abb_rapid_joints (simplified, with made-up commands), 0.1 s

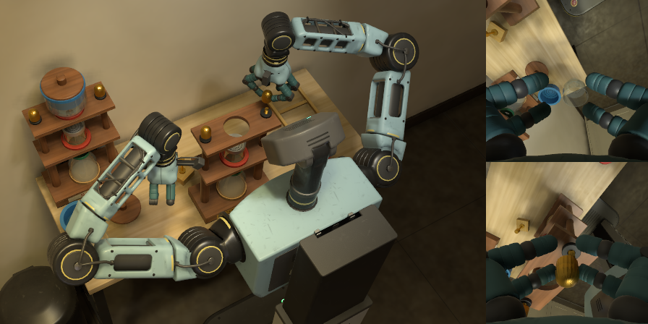R joints 130 37 -90 104 128 -105 -144, 363 -110 369, 0 0 -100, -81 -58 0, 16, tips 19 -16 109, 19 16 109, -19 18 110, -19 -17 110. L joints 139 72 -91 134 135 -110 40, 259 233 331, 0 0 -100, -87 50 0, 33, tips 19 24 110, 19 -24 109, -19 -25 109, -19 25 109. Torso joints 605. Camera -500 546 1671, 46 -32 -83, -50 -87 6
T_ROB_R: MoveAbsJ [130.2,37.1,-89.9,104.0,127.6,-104.8,-143.5], v10, fine, tool0;
T_ROB_R: g_MoveTo 15.6;
T_ROB_R: Set_thumb [18.5,-16.0,108.7];
T_ROB_R: Set_index [18.6,15.8,108.9];
T_ROB_R: Set_middle [-18.6,17.6,109.5];
T_ROB_R: Set_ring [-18.6,-17.4,109.6];
T_ROB_L: MoveAbsJ [139.2,71.9,-91.1,133.8,134.7,-110.2,40.2], v10, fine, tool0;
T_ROB_L: g_MoveTo 32.8;
T_ROB_L: Set_thumb [18.5,24.5,109.6];
T_ROB_L: Set_index [18.6,-24.5,109.5];
T_ROB_L: Set_middle [-18.6,-24.9,109.2];
T_ROB_L: Set_ring [-18.6,24.6,109.2];
Set_torso [604.7];

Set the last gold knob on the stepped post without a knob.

T_ROB_R: MoveAbsJ [129.2,37.6,-88.9,106.6,128.1,-103.5,-145.8], v150, fine, tool0;
T_ROB_R: g_MoveTo 15.9;
T_ROB_R: Set_thumb [18.5,-16.2,108.8];
T_ROB_R: Set_index [18.6,16.2,108.9];
T_ROB_R: Set_middle [-18.6,5.6,101.6];
T_ROB_R: Set_ring [-18.6,-5.4,101.6];
T_ROB_L: MoveAbsJ [139.2,71.9,-91.1,133.9,134.7,-110.2,40.2], v10, fine, tool0;
T_ROB_L: g_MoveTo 33.1;
T_ROB_L: Set_thumb [18.5,24.8,110.0];
T_ROB_L: Set_index [18.6,-24.5,108.9];
T_ROB_L: Set_middle [-18.6,-25.0,109.1];
T_ROB_L: Set_ring [-18.6,24.6,108.6];
